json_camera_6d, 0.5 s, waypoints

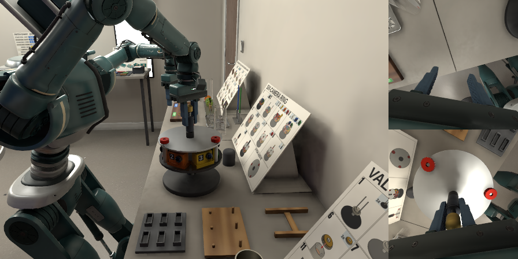R -15 -28 832, 2 93 38, -78 25 -57, 25. L -87 -125 1138, 3 93 37, -49 33 -80, 62. Base. Camera 505, -2 -93 -37
{"right": {"position": [-0.015, -0.028, 0.832], "rotation": [0.621, 0.281, -0.731, -0.783, 0.250, -0.569], "gripper": 0.025}, "left": {"position": [-0.087, -0.125, 1.138], "rotation": [0.870, 0.162, -0.466, -0.493, 0.334, -0.803], "gripper": 0.062}, "base": [0.000, 0.000, 0.000]}

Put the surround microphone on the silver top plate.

{"right": {"position": [-0.013, -0.026, 0.833], "rotation": [0.576, 0.295, -0.763, -0.817, 0.234, -0.527], "gripper": 0.014}, "left": {"position": [-0.086, -0.124, 1.139], "rotation": [0.870, 0.163, -0.466, -0.493, 0.333, -0.804], "gripper": 0.062}, "base": [0.000, 0.000, 0.000]}
